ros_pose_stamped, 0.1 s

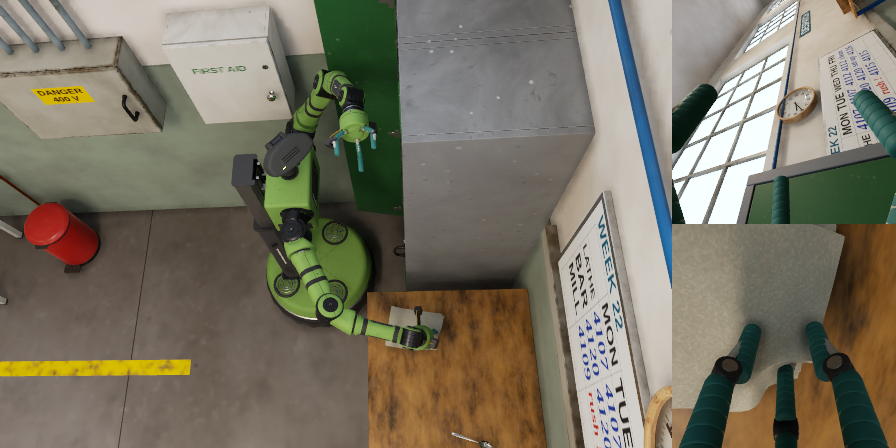R 527 -530 23, 31 20 -93, 77 52 37, 40. L 329 -194 758, 9 -98 18, 10 -17 -98, 102. Camera 445 -985 2159, -11 39 -91, 99 1 -12
right_pose: {position: {x: 0.5274, y: -0.5303, z: 0.0235}, orientation: {x: 0.461, y: 0.867, z: 0.167, w: 0.092}}
right_gripper: {position: 0.0397}
left_pose: {position: {x: 0.3286, y: -0.1938, z: 0.7582}, orientation: {x: -0.002, y: 0.642, z: -0.764, w: 0.066}}
left_gripper: {position: 0.1020}

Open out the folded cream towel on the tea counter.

right_pose: {position: {x: 0.5260, y: -0.5317, z: 0.0265}, orientation: {x: 0.461, y: 0.867, z: 0.167, w: 0.090}}
left_pose: {position: {x: 0.3292, y: -0.1944, z: 0.7580}, orientation: {x: -0.002, y: 0.642, z: -0.764, w: 0.066}}
